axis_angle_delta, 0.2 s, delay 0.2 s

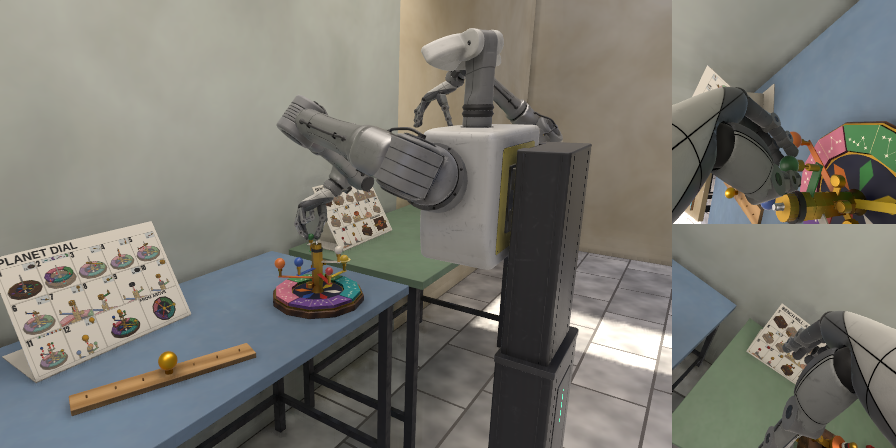R 408 -526 521, 0 0 -100, 100 0 0, 104, tips 9 -10 133, 25 112 135, 7 113 135, -11 113 131. L 596 -76 198, -18 33 -92, -88 -48 0, 14, tips 16 -34 134, 26 -64 135, 6 -64 135, -11 -47 60. Base. Camera -329 1010 611, 58 -77 -26, -80 -60 -1

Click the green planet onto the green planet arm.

right position: 0.0 0.0 0.0; thumb: 0.0 0.0 0.0
left position: 0.2 0.1 -0.5; rotation: 0.07 1.00 0.01 5.0; gripper: 0.0; thumb: -0.3 -0.8 -0.2; index: -0.1 0.4 -0.1; middle: 0.0 0.3 -0.1; ring: 0.0 0.1 0.0
base: 0.0 0.0 0.0
